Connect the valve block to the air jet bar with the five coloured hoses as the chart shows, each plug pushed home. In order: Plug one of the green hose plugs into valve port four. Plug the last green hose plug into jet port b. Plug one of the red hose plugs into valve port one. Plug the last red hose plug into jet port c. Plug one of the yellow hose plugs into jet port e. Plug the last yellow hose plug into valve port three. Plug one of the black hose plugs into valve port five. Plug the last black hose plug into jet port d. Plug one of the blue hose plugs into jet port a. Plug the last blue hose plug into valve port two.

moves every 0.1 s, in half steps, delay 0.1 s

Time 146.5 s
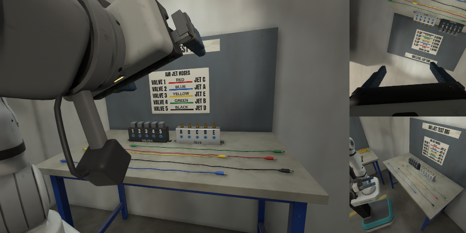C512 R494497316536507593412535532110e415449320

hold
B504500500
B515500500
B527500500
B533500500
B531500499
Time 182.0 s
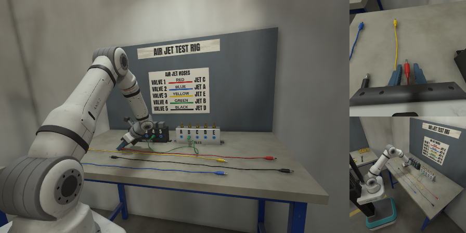C512 R416591477428566522529500596029e445484403

hold
R500500500500500500471
hold
hold
hold
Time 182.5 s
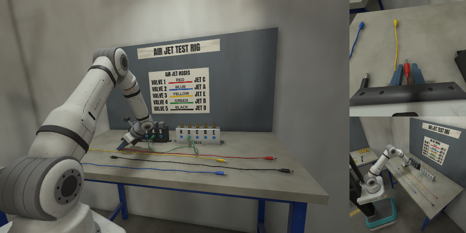C512 R416591477428566521528500596024e445485403

hold
hold
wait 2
R500482503500510500500
R502466510502520501500
R503458515502534501500
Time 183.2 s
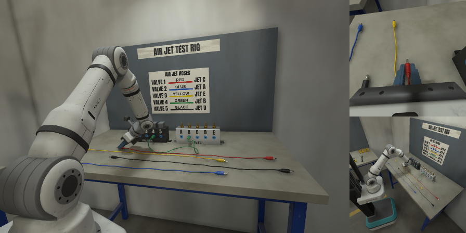C512 R416589478429566525533500594013e445483402

R506464521502548504500
R509472520502556504500
R513480519503558503500
R513486519503558503500
R512492520502558501500
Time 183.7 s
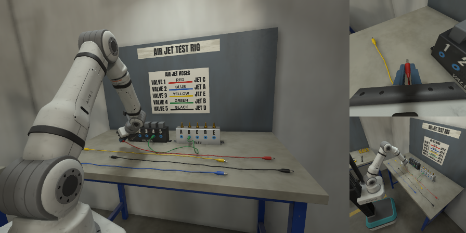C512 R418581483446563556572500570013e441474393

R512494520502558501500
R512496520501556498500
R513498519501552498500
R510498519500550500500
R512498517500546500500
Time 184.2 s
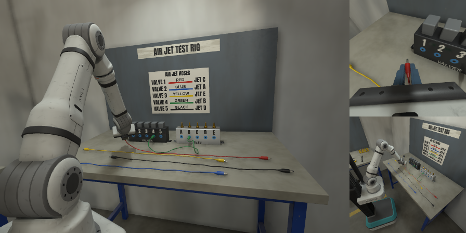C512 R422580489480562576597500526013e432469389

R510498516498542499500
R510500516497540500500
R509502515497538500500
R510504513497536500500
R510506516497532500500
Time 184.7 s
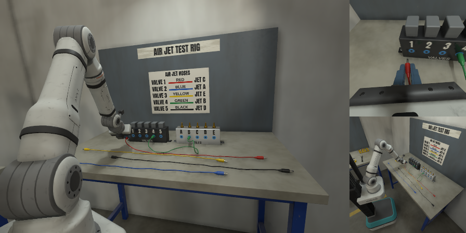C512 R424580493508564577599500490013e425470390

R510508519496524502500
R509510520497516500500
R507508516
R502504507500504500500
hold
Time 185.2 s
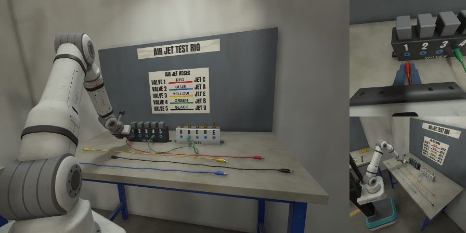C512 R426583497520565573597500474013e421474394

hold
hold
R502498504
R504498508
R504500511
R502500510
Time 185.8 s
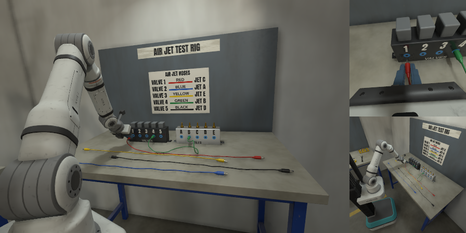C512 R426582498520565573596500473013e421474394

R501498511
R503498513
R505500512
R504500511
R504498511
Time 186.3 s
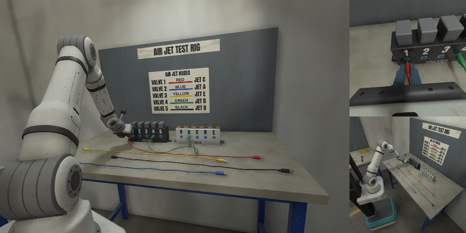C512 R427583501520565573596500473013e422476396

R504498514
R504500514
R503500513
R503498515
R504500517
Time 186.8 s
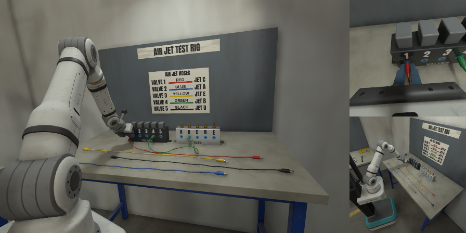C512 R428582503520566573596500473013e422477397

R505500519
R506498518
R506498518
R500502503500500500500
R502500501503500500500
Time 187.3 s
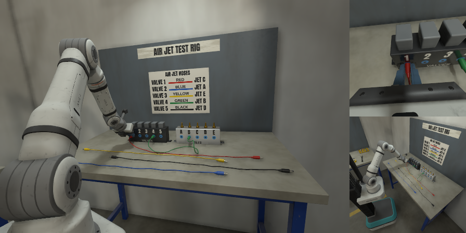C512 R428582504520567572596500473013e422477397

hold
hold
hold
hold
R503498500501500498500
R503498497
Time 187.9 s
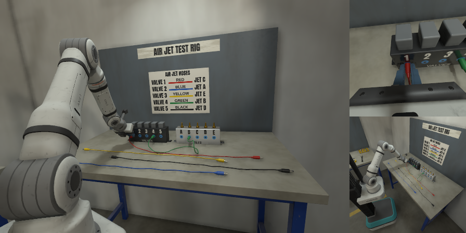C512 R428583504520566573596500474013e422477397

R501498496
hold
hold
R501498498500500500500
hold
hold
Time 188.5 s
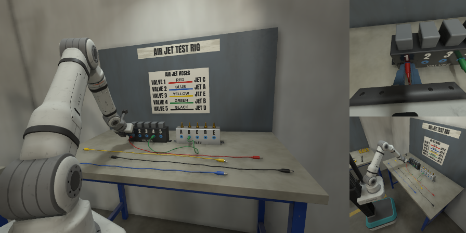C512 R428583504519566573597500474013e423477397

hold
R500500500500500500500
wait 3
R500500500500500500515
R500500500500500500511
hold
hold
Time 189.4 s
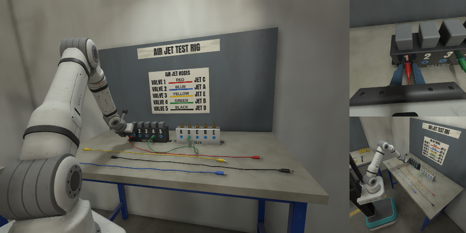C512 R428583504519566573597500474023e423477397

R500494497500502500508
R496480486501504498500
R497460472501510498500
R511440452503524500500
R534430434504538498500
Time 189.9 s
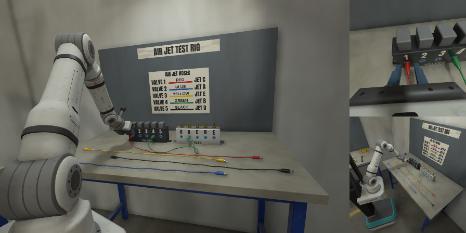C512 R428577500524565572595500469032e422474394

R561440426504544498500
R587456424503546497500
R604470428501544498500
R613480430501538498500
R617490431501534498500
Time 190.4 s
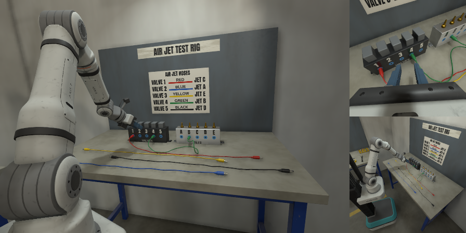C512 R448564481550562560576501435032e424463380

R619496432501532498500
R619496438500530497500
R622494440500530497500
R627498444501530498500
R627502444501528498500
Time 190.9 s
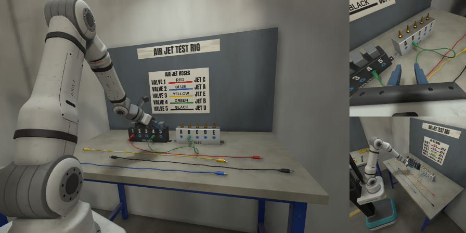C512 R480562464566561544556500417032e433460374

R624506444498528499500
R621508444498528499500
R623504449500528500500
R627498450500526500500
R629496448500526500500
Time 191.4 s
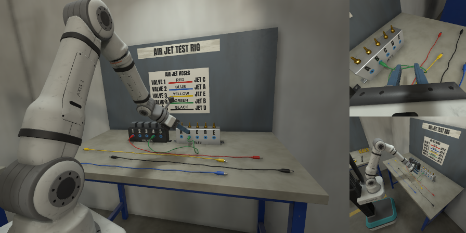C512 R513564449575561526533500406032e445461373

R627500447500528500500
R626506451500528500500
R626510454500528500500
R625514458500530500500
R621518460500530500500
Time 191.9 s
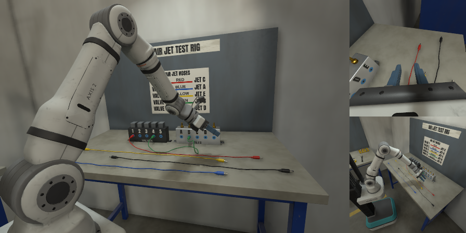C512 R547565436578562507508500400032e460466374

R619522463499530502500
R616526463499530502500
R600534473502526501500
R579538483502524501500
R552532494500518500500
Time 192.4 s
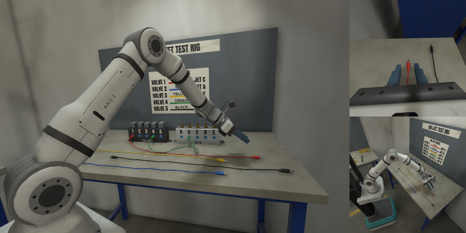C512 R576572427576564486482500402032e478479380

R529524503500510500500
R510512503500504500500
R503502500
hold
hold
R503508500
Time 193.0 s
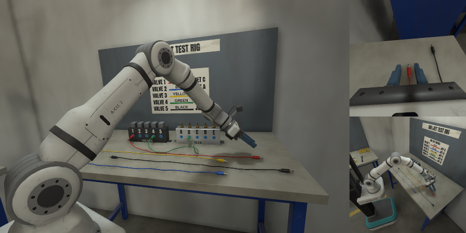C512 R582577427575564481475500403032e484486383

R504520498
R508538496500502500500
R509550495
R508552496
R504540498
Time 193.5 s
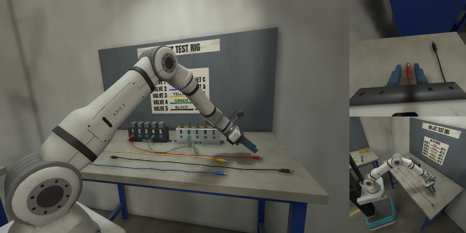C512 R583584426574564480474500403032e487491385

R500526500
R500518500
R500510500
R501504498
hold
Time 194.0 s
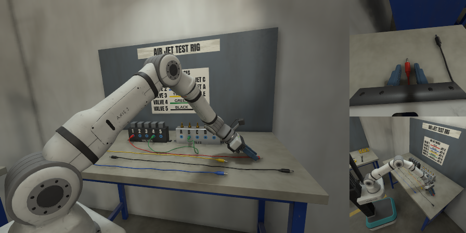C512 R584591426574564480474500403032e489495387

R500500500500502500468
hold
R500500500500500500500
hold
hold
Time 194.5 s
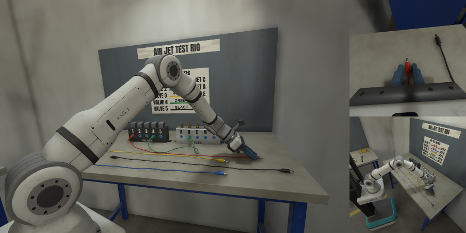C512 R584592426574564480473500404018e489495387

hold
hold
hold
R499488504500492500500
R498474509500482497500
R497460516499468494500
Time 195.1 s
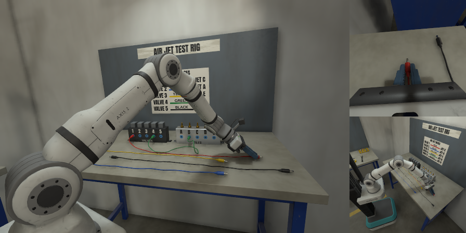C512 R584590426575564483478500403012e489494387

R495454525499456492500
R487456531500450490500
R479460532500450490500
R476466532502450488500
R478470533503452490500
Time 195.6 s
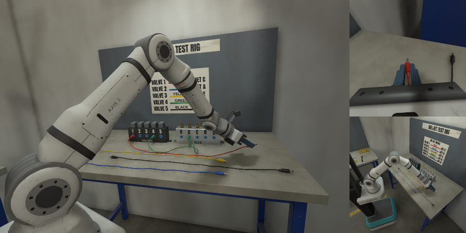C512 R581579434581557515518500402012e484483379

R476476532505454491500
R475478531505456491500
R467480530505454491500
R460480532505454491500
R449480533505452494500
